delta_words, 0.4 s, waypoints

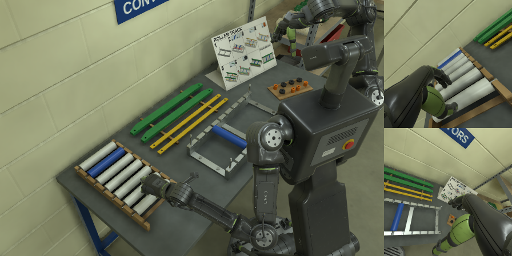R 334 634 1075, 0 100 0, -43 0 90, 96, tips 15 -12 123, 21 106 124, 4 106 125, -13 107 122, -28 104 102. L -152 1074 757, -27 93 23, 72 36 -60, 42, tips 15 -18 124, 24 -76 125, 6 -75 125, -10 -40 66, -22 -39 59. Base. Camera 1156, 0 70 72, 100 0 0

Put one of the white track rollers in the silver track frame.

R left 1 L left 4 down 49 away 4 tipaway 0 open 1t500500500m500500500r500500500l500500499 B500500500
